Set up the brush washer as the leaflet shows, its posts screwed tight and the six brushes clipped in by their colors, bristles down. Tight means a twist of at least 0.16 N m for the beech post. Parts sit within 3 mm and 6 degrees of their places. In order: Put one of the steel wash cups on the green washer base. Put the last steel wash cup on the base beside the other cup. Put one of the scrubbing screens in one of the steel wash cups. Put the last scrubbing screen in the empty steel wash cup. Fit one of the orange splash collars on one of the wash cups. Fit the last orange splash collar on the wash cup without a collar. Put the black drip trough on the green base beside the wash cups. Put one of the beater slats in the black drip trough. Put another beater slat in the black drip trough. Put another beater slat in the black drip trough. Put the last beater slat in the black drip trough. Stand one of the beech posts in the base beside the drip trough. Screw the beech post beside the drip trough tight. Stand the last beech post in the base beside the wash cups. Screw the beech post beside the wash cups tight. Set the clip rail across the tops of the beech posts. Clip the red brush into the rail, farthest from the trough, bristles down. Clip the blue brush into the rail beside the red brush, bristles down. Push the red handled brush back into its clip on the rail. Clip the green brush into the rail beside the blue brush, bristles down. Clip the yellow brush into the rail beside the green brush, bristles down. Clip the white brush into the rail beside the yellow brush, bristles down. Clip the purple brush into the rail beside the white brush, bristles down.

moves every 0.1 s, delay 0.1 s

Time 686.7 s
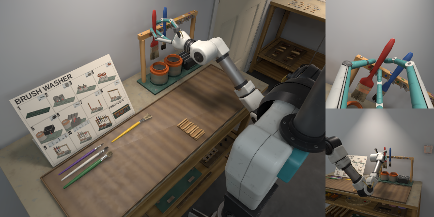C546 R492640510432504573573497568029t500479699i518510700m480510700e607682415

Rt500510496i487493495m514493495
Rt500509497i492493497m508494497
Rt500506499i499495500m500496500
Rt500510498i498493499m502494499
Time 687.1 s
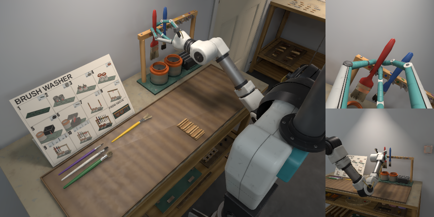C546 R492640510432504573573497568014t500483698i509508697m491508697e607682415

Rt500511497i497492498m503493498
Ri497491498m504492498
Rt500510497m503492498
hold
hold
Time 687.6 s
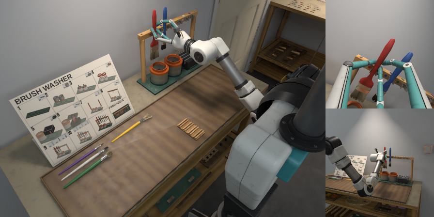C546 R492639510432504573573497568014t500482699i509507698m490507698e607682415

hold
Ri498491498m502492498
hold
R501497498
R501495497501500501500i499491498m501492499
R502494497
R502493495
R503492495501500501500
R500498498500500500500i500490498m501492498
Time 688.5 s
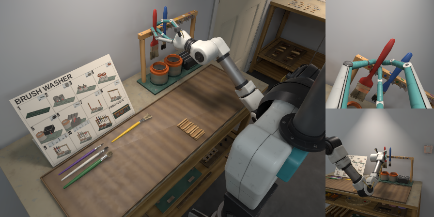C546 R493639510432503573573497568015t500482699i509507698m490507698e608682415

R499500499501500500500
R498502501500500500500
R498500500
hold
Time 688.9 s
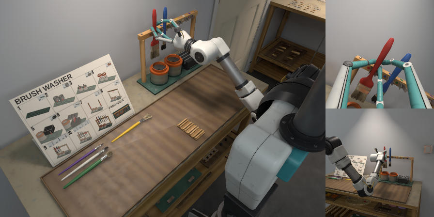C546 R493638510432503573573497568015t500481699i509506698m490506698e608682415

hold
hold
R499498498501500500500
R498498497
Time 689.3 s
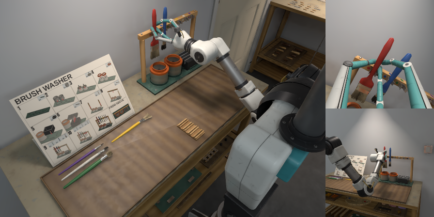C546 R492638510432503573573498568015t500481699i510506698m490506698e608682415

R498497497
R499497497501500501500i493495497m507495497
R500496496
R502495495
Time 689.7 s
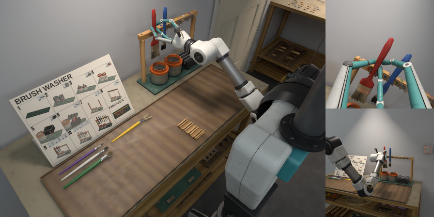C546 R492638510432502573573497568014t500482699i509507698m491507697e607682415

R503495495
R503495496500500501500i495492497m504492497
hold
R501496497
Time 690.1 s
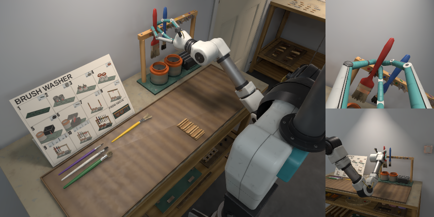C546 R493637509432501573573498568013t500482699i508507697m492507697e608682414

Ri495494498m505494498
R500497497
hold
hold
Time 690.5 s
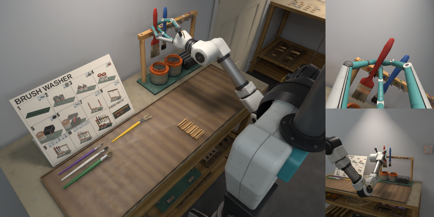C546 R493637509432501573573498568013t500483699i507508697m492508697e608682414

hold
R500498498500499500500
R500497499500497500500
R500497500499496500500
R500497501498495500500
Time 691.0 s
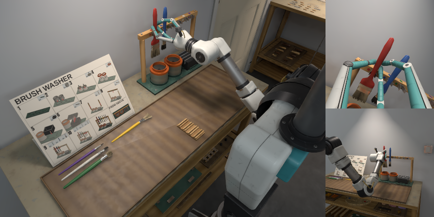C546 R493637509431501572572498569013t500483699i507508697m493508697e609682415

R499496502498495500500
R498497502
R498498502
hold
